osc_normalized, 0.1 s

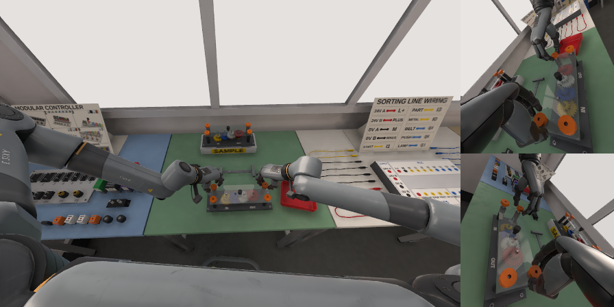R 444 -131 901, -2 0 -100, 57 82 -1, 20, tips 17 28 123, 25 66 124, 6 64 124, -13 41 59. L 425 94 902, 1 1 -100, -71 71 0, 33, tips 17 -22 124, 26 -71 125, 6 -71 125, -13 -40 65. Base. Camera 125 4 1505, 62 4 -78, 6 -100 0

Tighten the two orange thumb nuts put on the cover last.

[0.000, 0.001, 0.003, 0.000, 0.002, -0.290, 0.89, 0.000, 0.000, 0.000, 0.000, 0.000, 0.000, 0.000, 0.000, 0.000, 0.000, 0.000, 0.000, 0.000, 0.000, 0.000, -0.001, -0.003, 0.291, 0.45, 0.000, -0.018, 0.000, -0.003, 0.023, 0.002, 0.000, 0.023, 0.002, 0.000, 0.000, 0.000, 0.000, 0.000, 0.000]
